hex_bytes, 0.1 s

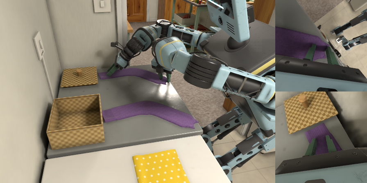R -151 540 1004, -67 74 -2, -3 0 100, 32. L 147 542 938, 18 95 25, 80 0 -60, 36. Base. Camera 558, 0 55 83, 100 -1 0

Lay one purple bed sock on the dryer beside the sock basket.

8067FF7FD800800800CC87FF7D37FD7FC80A7FFC57800800800
